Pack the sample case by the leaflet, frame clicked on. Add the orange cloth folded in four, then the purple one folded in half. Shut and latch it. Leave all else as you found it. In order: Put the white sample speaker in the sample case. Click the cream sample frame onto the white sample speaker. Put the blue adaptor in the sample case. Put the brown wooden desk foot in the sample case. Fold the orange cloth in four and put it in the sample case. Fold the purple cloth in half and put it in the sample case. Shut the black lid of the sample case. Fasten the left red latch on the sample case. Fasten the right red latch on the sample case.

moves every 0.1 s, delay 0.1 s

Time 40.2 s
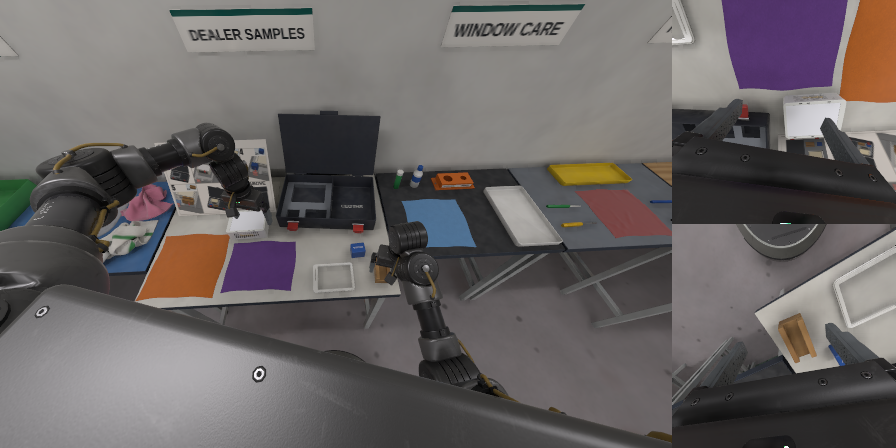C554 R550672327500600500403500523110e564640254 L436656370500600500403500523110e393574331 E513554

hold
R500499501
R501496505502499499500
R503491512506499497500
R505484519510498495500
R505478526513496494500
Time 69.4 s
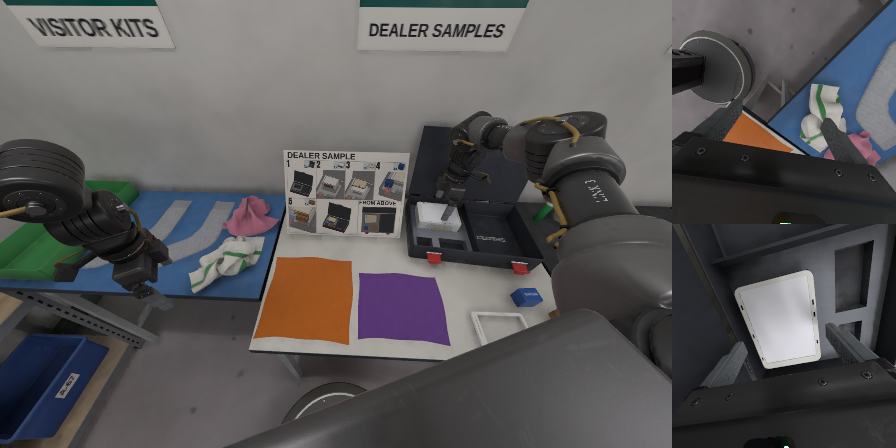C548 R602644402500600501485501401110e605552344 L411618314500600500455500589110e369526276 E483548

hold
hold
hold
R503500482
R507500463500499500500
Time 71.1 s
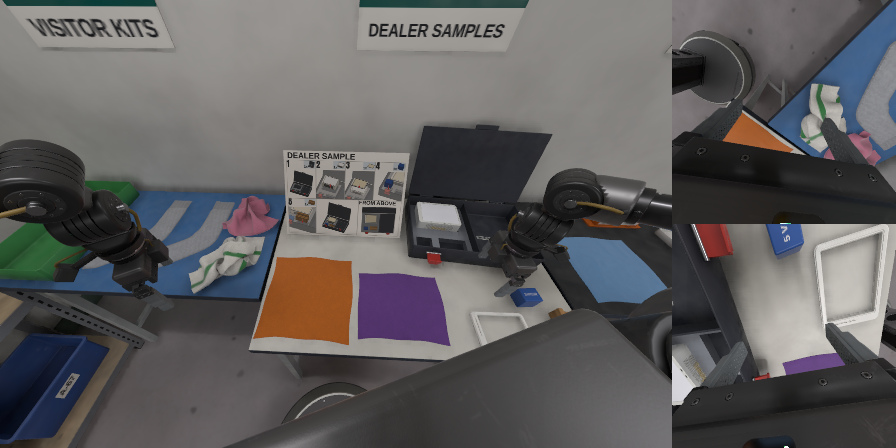C548 R616643326500600501493501400110e657555283 L410618314500600500455500589110e369527276 E483548

R509506444499498500500e511495451 Le500501500
R509513450e508486461
R507522466499499500500e503489479
R503529483
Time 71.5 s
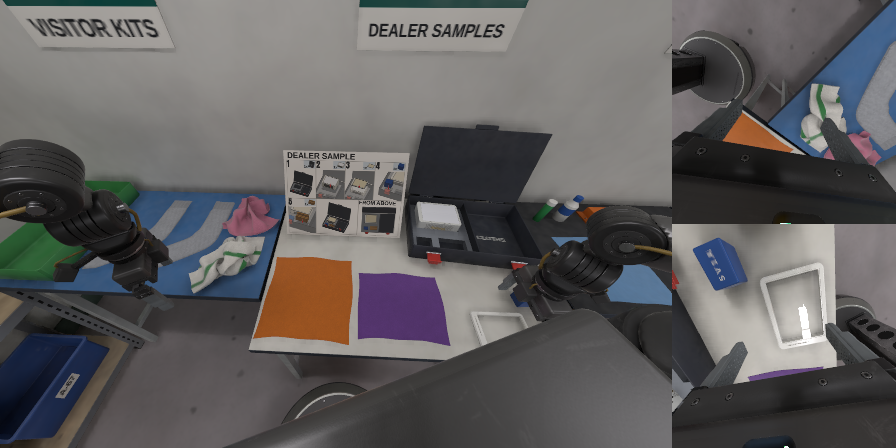C548 R620647304500600500495500400110e660552267 L410618314500600500455500589110e369527276 E483548

R501530494
R501526499
R501515499
hold
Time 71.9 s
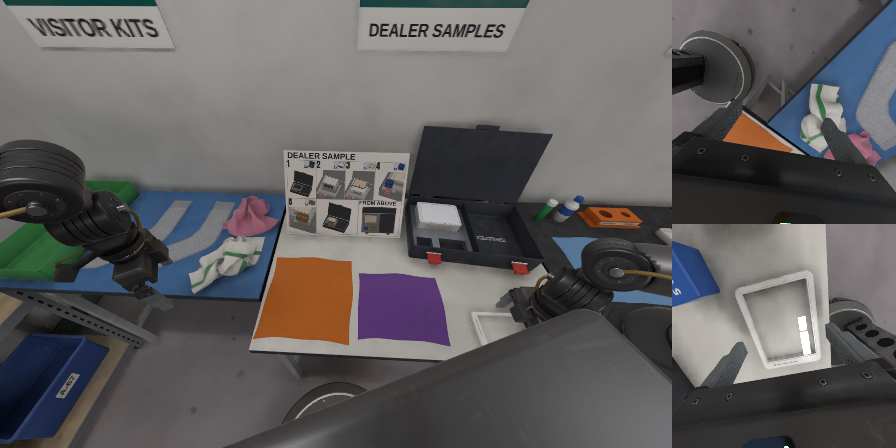C548 R620659301500600500496500400110e660553271 L410619314500600500455500589110e369527275 E483548

hold
hold
R499500501
hold
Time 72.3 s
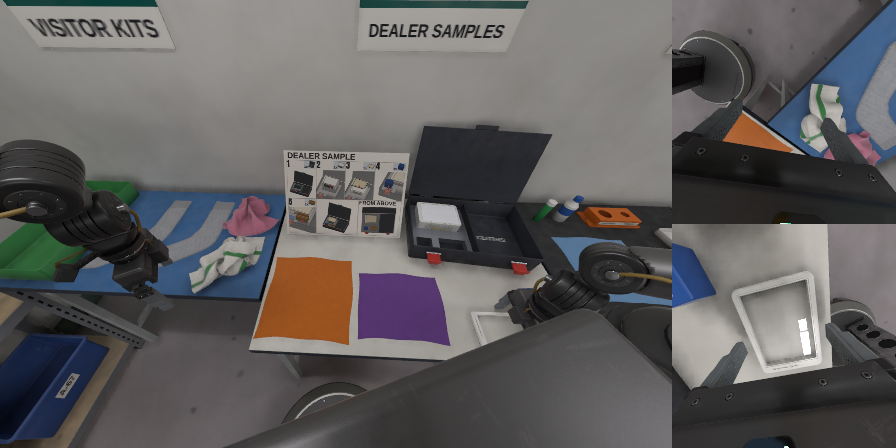C548 R620659301500600500496500400110e660553271 L411618314500600500455500589110e369527276 E483548

hold
hold
R500505500
R500511501
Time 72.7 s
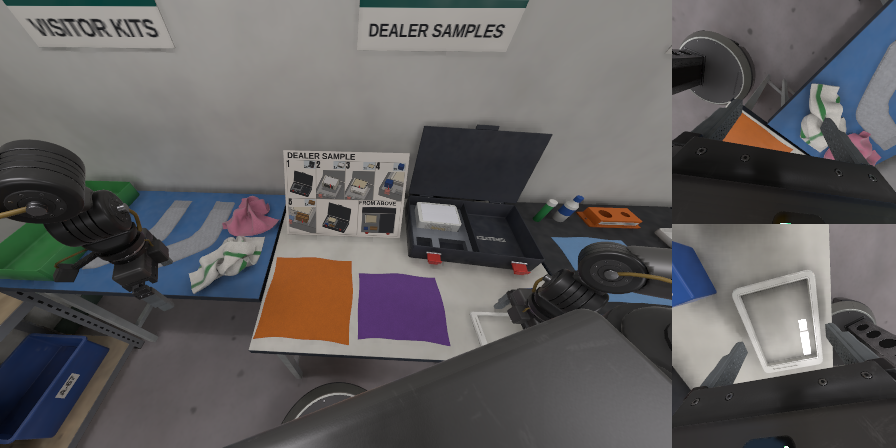C548 R620660301500600500496500400110e660553272 L410618314500600500455500589110e369527276 E483548

R500513501
R500512500
R500507500
R500503500501499500500
